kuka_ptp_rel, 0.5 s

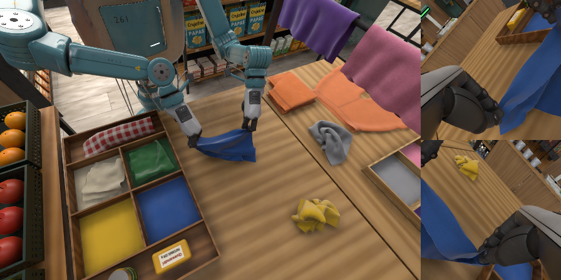R joints 94 8 -105 81 46 -61 81, 587 31 870, 6 1 -100, 98 17 6, 0, tips 14 41 126, 22 48 125, 4 47 126. L joints 37 16 -9 94 29 -77 -11, 597 223 854, 8 -3 -100, -92 38 -9, 0, tips 12 -40 124, 21 -42 123, 2 -49 126. Torso joints 274. Base. Camera 888 -68 1379, -47 25 -85, 42 91 4

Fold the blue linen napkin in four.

R: PTP_REL {A1 3.49, A2 0.28, A3 0.79, A4 2.17, A5 1.49, A6 -1.35, A7 -0.55}
L: PTP_REL {A1 1.56, A2 0.77, A3 1.26, A4 5.29, A5 -0.39, A6 -5.24, A7 3.73}
L: GRIP(0.5)
SET_torso({t1 0.9})
